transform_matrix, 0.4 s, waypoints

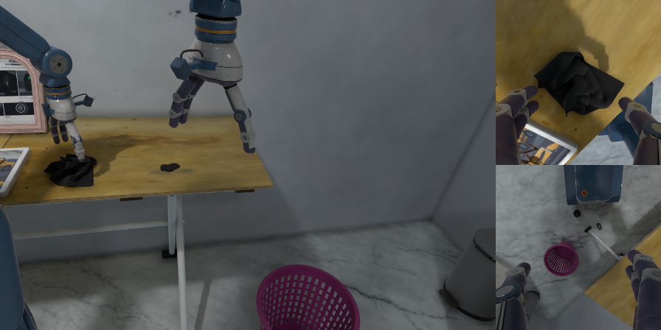R 496 -159 1068, 0 0 -100, 0 100 0, 126, tips 0 -75 146, 12 74 147, -12 74 147. L 536 345 834, 0 0 -100, -21 -98 0, 110, tips 0 64 146, 12 -63 147, -12 -63 147. Camera 89 -451 1316, 75 40 -53, 52 -85 10
right matrix: -1.000 0.004 -0.002 0.496 0.004 1.000 0.000 -0.159 0.002 0.000 -1.000 1.068; gripper: 0.126; thumb: 0.000 -0.075 0.146; index: 0.012 0.074 0.147; middle: -0.012 0.074 0.147
left matrix: 0.978 -0.210 0.002 0.536 -0.210 -0.978 0.000 0.345 0.002 0.000 -1.000 0.834; gripper: 0.110; thumb: 0.000 0.064 0.146; index: 0.012 -0.063 0.147; middle: -0.012 -0.063 0.147

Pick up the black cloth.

right matrix: -1.000 0.003 -0.001 0.496 0.003 1.000 0.000 -0.159 0.001 0.000 -1.000 1.068
left matrix: 0.978 -0.210 0.002 0.536 -0.210 -0.978 0.000 0.344 0.002 0.000 -1.000 0.826; thumb: 0.000 0.064 0.145
